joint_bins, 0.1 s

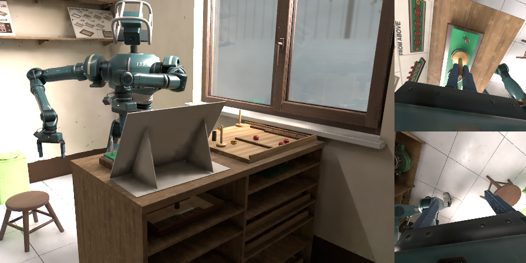R joints 46 83 -89 118 -118 56 -137, 281 -380 683, 0 0 -100, 0 -100 0, 110. L joints 87 14 -79 53 -99 97 -3, 602 119 915, 0 0 -100, -65 -76 0, 11. Torso joints 330. Base. Camera 1850 527 1244, -96 -9 -25, -10 99 2

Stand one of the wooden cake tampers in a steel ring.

128 128 128 128 128 128 128 255 127 128 128 128 128 127 128 18 128 128 128 128
